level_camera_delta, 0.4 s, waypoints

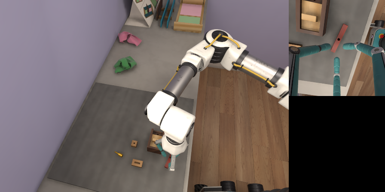R 76 779 266, -1 100 1, 84 1 -55, 34, tips 0 -23 200, 20 12 200, -20 11 199. Camera 846, -3 80 60, 100 3 0

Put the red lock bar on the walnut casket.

R502546498499489498499t500500500i499500500m500500500
